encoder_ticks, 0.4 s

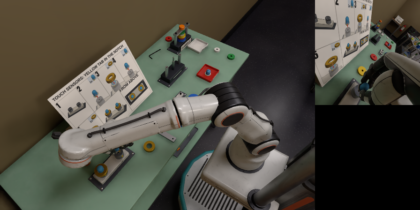R joints -50 30 71 -75 132 84, 498 346 959, 0 0 -100, 11 -99 0, 15, tips 22 46 176, 34 84 179, 8 80 178, -15 60 82, -31 58 75. Torso joints 383. Camera 134 556 1749, 35 -47 -81, -82 -57 -2
1482,2390,2853,1192,3554,3005,15,22,46,176,34,84,179,8,80,178,-15,60,82,-31,58,75,383

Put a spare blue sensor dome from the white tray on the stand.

1482,2390,2867,1208,3533,3025,0,22,50,176,33,82,178,8,79,177,-15,60,82,-30,58,75,383
